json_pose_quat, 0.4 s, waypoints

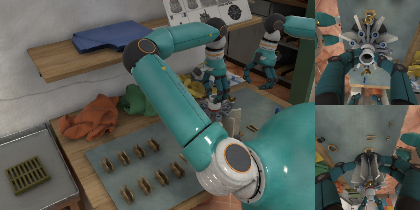R 413 -222 197, 0 25 -97, -100 0 0, 48, tips 0 -34 129, 12 32 130, -12 31 130. L 410 -15 227, -4 0 -100, 100 -1 -4, 23, tips 0 20 145, 12 -19 146, -12 -21 146. Base. Camera -257 574 753, 74 -41 -53, -51 -86 -6
{"right": {"position": [0.413, -0.222, 0.197], "rotation": [0.090, -0.702, 0.700, 0.091], "gripper": 0.048, "thumb": [0.000, -0.034, 0.129], "index": [0.012, 0.032, 0.130], "middle": [-0.012, 0.031, 0.130]}, "left": {"position": [0.410, -0.015, 0.227], "rotation": [0.014, -0.709, -0.705, 0.015], "gripper": 0.023, "thumb": [0.000, 0.020, 0.145], "index": [0.012, -0.019, 0.146], "middle": [-0.012, -0.021, 0.146]}, "base": [0.000, 0.000, 0.000]}

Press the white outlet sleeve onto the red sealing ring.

{"right": {"gripper": 0.049, "index": [0.012, 0.032, 0.131]}, "left": {"position": [0.411, -0.015, 0.225], "rotation": [0.013, -0.709, -0.705, 0.015], "gripper": 0.007, "thumb": [0.000, 0.007, 0.141], "index": [0.012, -0.005, 0.140], "middle": [-0.012, -0.008, 0.142]}}
